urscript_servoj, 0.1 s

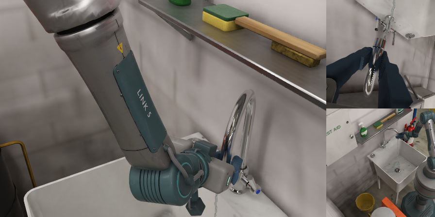R joints 29 46 115 -67 -52 20, 648 -139 1100, 79 38 -49, -44 90 -1, 20. Torso joints 380. Camera 282 -552 1576, 40 74 -54, 88 -48 0
servoj([0.5089, 0.7956, 2.0063, -1.1610, -0.8992, 0.3480])
rq_move(197)
set_torso([0.380])

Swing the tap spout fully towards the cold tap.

servoj([0.5743, 0.8695, 1.7786, -1.4953, -0.9301, 0.5801])
rq_move(230)
